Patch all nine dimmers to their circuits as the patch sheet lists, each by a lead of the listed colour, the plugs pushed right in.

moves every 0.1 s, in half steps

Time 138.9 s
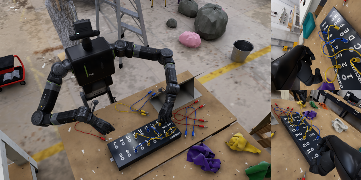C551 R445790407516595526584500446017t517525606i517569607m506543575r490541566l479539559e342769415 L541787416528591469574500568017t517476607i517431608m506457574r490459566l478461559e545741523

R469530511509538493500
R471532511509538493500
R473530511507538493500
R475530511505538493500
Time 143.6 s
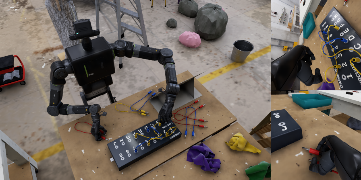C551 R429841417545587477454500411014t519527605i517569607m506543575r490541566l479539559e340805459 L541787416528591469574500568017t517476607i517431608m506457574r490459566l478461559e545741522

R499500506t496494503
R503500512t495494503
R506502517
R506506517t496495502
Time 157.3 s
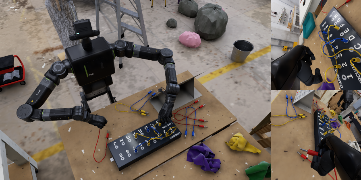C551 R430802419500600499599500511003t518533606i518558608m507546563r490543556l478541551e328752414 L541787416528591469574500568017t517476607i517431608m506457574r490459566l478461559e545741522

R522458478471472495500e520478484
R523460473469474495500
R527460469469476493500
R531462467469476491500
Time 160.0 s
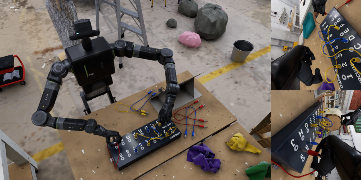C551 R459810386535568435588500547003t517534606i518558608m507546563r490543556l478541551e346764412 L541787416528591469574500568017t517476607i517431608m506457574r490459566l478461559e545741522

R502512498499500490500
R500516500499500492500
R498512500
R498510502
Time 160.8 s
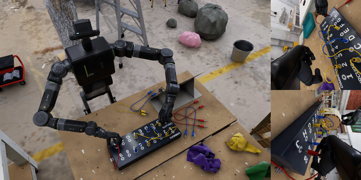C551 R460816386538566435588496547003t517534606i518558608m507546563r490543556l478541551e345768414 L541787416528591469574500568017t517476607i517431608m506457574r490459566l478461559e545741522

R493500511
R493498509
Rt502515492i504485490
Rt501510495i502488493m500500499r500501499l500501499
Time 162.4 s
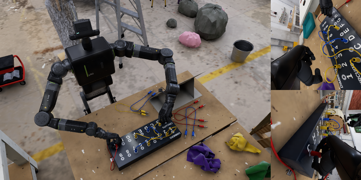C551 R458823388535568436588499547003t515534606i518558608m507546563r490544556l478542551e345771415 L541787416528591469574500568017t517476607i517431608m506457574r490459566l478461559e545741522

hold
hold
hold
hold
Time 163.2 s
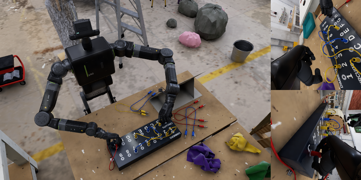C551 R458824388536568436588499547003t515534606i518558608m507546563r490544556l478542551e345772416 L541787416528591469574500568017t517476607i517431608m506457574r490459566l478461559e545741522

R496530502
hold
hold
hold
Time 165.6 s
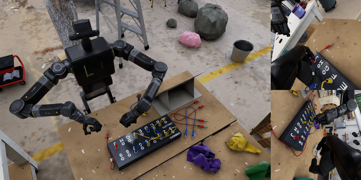C551 R424776390516579441596500527017t517524606i517569607m506543574r490540566l478539559e319746418 L476794416501600492599500513017t517476607i517431608m506457574r490459566l478461559e532745491

R412438469519506504500 L389510500523510504500e444506429
R412438469521506506500 L388514502523508504500e438508430
R414436471521504506500 L387516500522506502500
R417438473523504506500 L392528501522504502500
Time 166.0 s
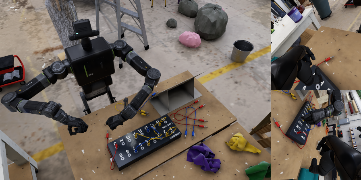C551 R406764383512587452597500523017t517524606i517569607m506543574r490540566l478539559e309737425 L453798416500600509600500508017t517476607i517431608m506457574r490459566l478461559e520746477

R425444476521502506500 L398542501520504502500
R454464485 L418564501516502502500
R483486496504500502500 L438584503516502502500e433544471
L466602504514502503500e440550482
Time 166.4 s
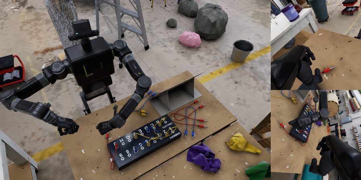C551 R398758380510591459597499523017t517524606i517569607m506543574r490540566l478539559e306735428 L437812416499597522600500506017t517476607i517431608m506457574r490459566l478461559e505754468

L482608502510500501500
L496608502504500500500
R502496504 L498598502
L500562502500500500500
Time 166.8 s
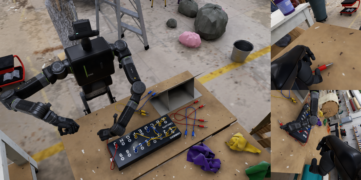C551 R398758381510591459597500523017t517524606i517569607m506543574r490540566l478539559e306735428 L435833416499597526600500506017t517476607i517431608m506457574r490459566l478461559e495765468

L500522502
hold
hold
hold
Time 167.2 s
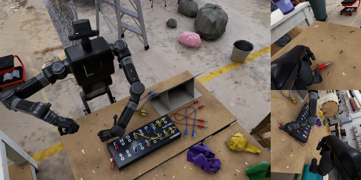C551 R398758381510591459597500523017t517524606i517569607m506543574r490540566l478539559e306735428 L435834416499597526600500506017t517476607i517431608m506457574r490459566l478461559e493766468

hold
R502498504 L502498502
hold
hold
R502498504
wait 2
L504516504
L506536503
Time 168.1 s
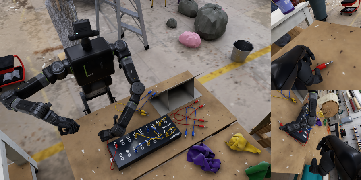C551 R398758381510591459597500523017t517524606i517569607m506543574r490540566l478539559e306735428 L436835416499597526600500506017t517476607i517431608m506457574r490459566l478461559e493767468

L504542504
L502534504498498500500
L502518502
hold
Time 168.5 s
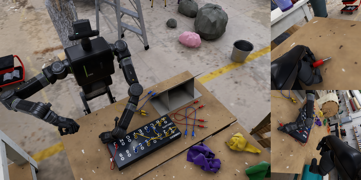C551 R398759381510591459597500523017t517524606i517569607m506543574r490540566l478539559e306735428 L437842416498597526600500507017t517476607i517431608m506457574r490459566l478461559e490771469

L500498502
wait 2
Lt501495500i501505500
hold
Lt500496500i500505500
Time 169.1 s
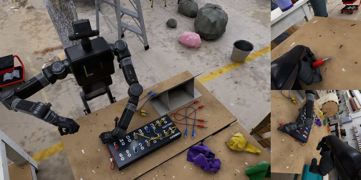C551 R398758381510591459597500523017t517524606i517569607m506543574r490540566l478539559e306735428 L436843416498597525600500507012t518472607i518434608m506457574r490459566l478461559e490771469

Lt500498500i501505500
Li501505500
Lt500498500i501505500
Lt500497500i500505500
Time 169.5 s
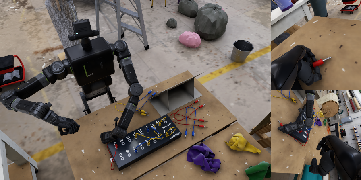C551 R398758381510591459597500523017t517524606i517569607m506543574r490540566l478539559e306735428 L436843416498597525600500507006t518470607i519440608m506457574r490459566l478461559e490771469

Lt500496500i500505500
Lt500498498i500503498
Lt501491495i502509494m500500497r500500498l501500498
Lt502484491i503514490r500500497
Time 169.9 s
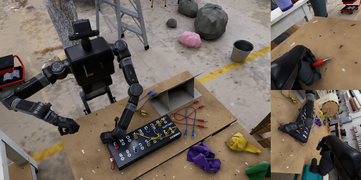C551 R398758381510591459597500523017t517524606i517569607m506543574r490540566l478539559e306735428 L436842416498597525600500507004t518468606i518442607m507457573r490459565l478461559e490771469

Lt502484491i503515490m500500497l501499497
Lt502483491i503516490m500500497r500500497
L500492504t502484492m500500497r500500497l500500498
L500470504m500500497l500500498e515482494
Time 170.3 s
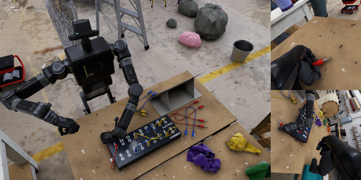C551 R398759381510591459597500523017t517524606i517569607m506543574r490540566l478539559e306735428 L436842416498597525600500507002t518466606i519442607m507456569r490459561l479460556e491770469

L500446502i503517490m500500497r500500497l500500498e528470495
L502426500494494501500e548462501
L502418502488484499500m500500497r500499497l500499498
L502420504482476498500
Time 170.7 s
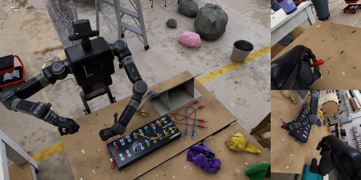C551 R398759381510591459597500523017t517524606i517569607m506543574r490540566l478539559e306735428 L437830416498598521599500512002t518466606i519442608m507456566r490459558l479460553e500763470

L500428504479472496500
L502430504477470496500m500499498r499499499l500499498
L504432502477468494500
L506432501477468492500e546436513
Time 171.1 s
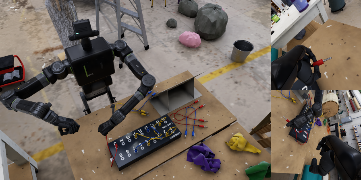C551 R398758381510591459597500523017t517524606i517569607m506543574r490540566l478539559e306735428 L437816415499600505595500532002t518466606i519442608m507456563r490458557l478458551e513755474

L508432499477468492500r500499499
L512432499479468492500
L518434496479468490500
L527440493478468486500
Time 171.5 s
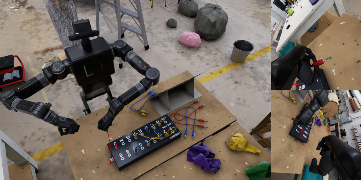C551 R398759381510591459597500523017t517524606i517569607m506543574r490540566l478539559e306735428 L440802414505599490585500552002t518466606i519442608m507455563r490457556l478458550e520742476

L537448488480468486500
L546458483482468486500
L552468480482468484500
L558480478482468482500
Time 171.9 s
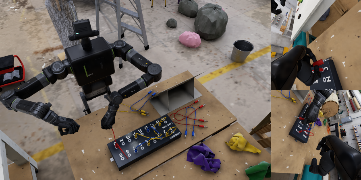C551 R398758381510591459597500523017t517524606i517569607m506543574r490540566l478539559e306735428 L449794410519596480572500570002t518466606i519442608m507455563r490457556l478458550e523736479

L560490478482468482500
L562496479484468482500
L562498479486468479500
L562498477488468477500
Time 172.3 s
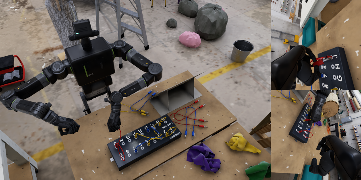C551 R398758381510591459597500523017t517524606i517569607m506543574r490540566l478539559e306735428 L462792405536590476554501584002t518466606i519442608m507455563r490457556l478458550e524737479

L560498476488470477500e486492485
L560498478490470477500
L562498477490468477500
L562498477492468477500
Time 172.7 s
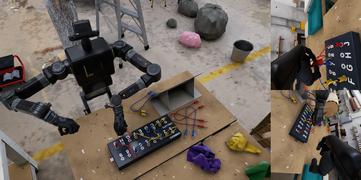C551 R398758381510591459597500523017t517524606i517569607m506543574r490540566l478539559e306735428 L475792400555581479535500594002t518466606i519442608m507455563r490457556l478458550e521736477

L562500477493468477500
L562502477493468475500
L560502478495468474500
L560506478497468474500
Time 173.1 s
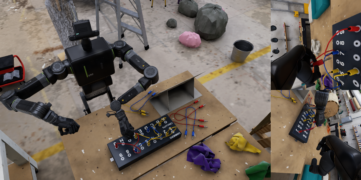C551 R398758381510591459597500523017t517524606i517569607m506543574r490540566l478539559e306735428 L488792395571570491513500599002t518466606i519442608m507455563r490457556l478458550e516737473

L560508478497470476500
L558516478499470476500e457512470
L556524480501468476500e451518471
L544538483501468476500e438534468
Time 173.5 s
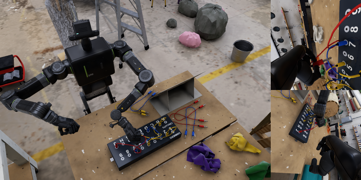C551 R398758381510591459597500523017t517524606i517569607m506543574r490540566l478539559e306735428 L500795391582557508491499600002t518466606i519442608m507455563r490457556l478458550e508740467

L535554486501472476500e430548469
L523566492502482484500
L514566499
L508546503
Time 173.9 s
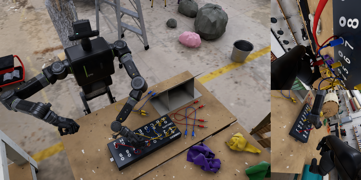C551 R398759380510591459597500523017t517524606i517569607m506543574r490540566l478539559e306735428 L506807389586547521476500597002t518466606i519442608m507455563r490457556l478458550e497749463

L502520504
Lt502482490i503518489
hold
hold
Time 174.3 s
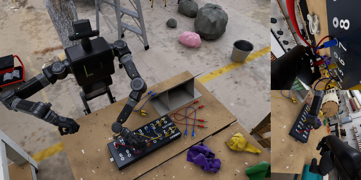C551 R398758381510591459597500523017t517524606i517569607m506543574r490540566l478539559e306735428 L506810389586547520477500597002t518466606i519443608m507455563r490457556l478458550e497751463

hold
L498504500
L494512499502500502500
L494516499e486522501
